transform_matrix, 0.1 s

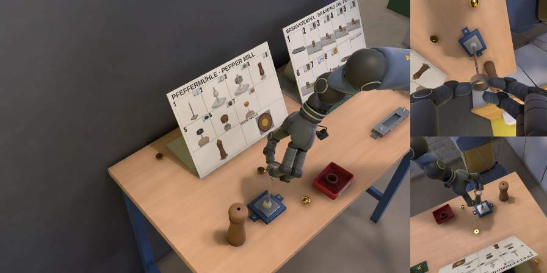R 646 -212 197, 13 49 -86, -86 49 15, 25, tips 0 -24 159, 15 28 161, -15 18 158. Base. Camera 237 337 1034, 53 -43 -73, -63 -77 -1
matrix: -0.496 -0.859 0.129 0.646 -0.721 0.490 0.491 -0.212 -0.485 0.150 -0.862 0.197; gripper: 0.025; thumb: 0.000 -0.024 0.159; index: 0.015 0.028 0.161; middle: -0.015 0.018 0.158
base: 0.000 0.000 0.000

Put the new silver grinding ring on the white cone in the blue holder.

matrix: -0.497 -0.858 0.128 0.648 -0.721 0.490 0.490 -0.213 -0.484 0.151 -0.862 0.176; gripper: 0.010; thumb: 0.000 -0.017 0.155; index: 0.015 0.017 0.157
base: 0.000 0.000 0.001
